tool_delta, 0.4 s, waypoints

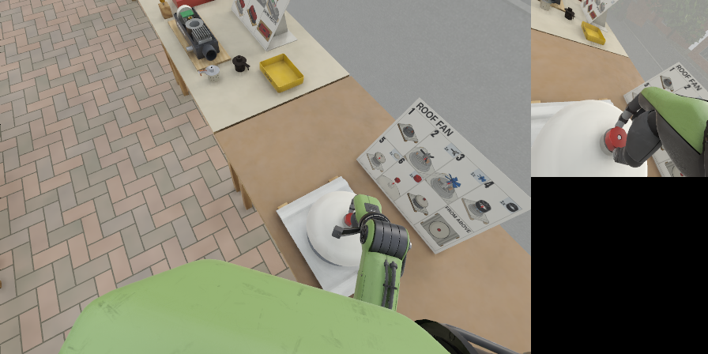R 239 684 222, 0 100 0, 27 0 96, 15, tips 6 27 123, 18 69 125, 6 44 70, -10 41 62. Base. Camera 878, 0 89 46, 100 0 0

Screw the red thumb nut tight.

R498499499500500501504t511494500i496505500m500500500r500500499 B500500500
